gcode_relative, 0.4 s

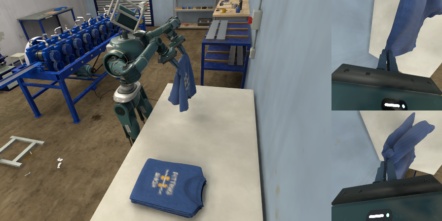R 420 -105 1243, 54 27 -79, -83 0 -56, 6. L 427 92 1246, 57 -9 -82, -82 0 -57, 5. Base. Camera 732 -1366 1817, -26 77 -58, 96 27 -7

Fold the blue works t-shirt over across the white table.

T1 G91 G1 X0.0 Y0.0 Z0.0 A0.0 B0.0 C0.0 S6.7
T2 G91 G1 X0.0 Y0.0 Z0.0 A0.0 B0.0 C0.0 S0.0
M100 (base) 0.0 -64.8 0.0
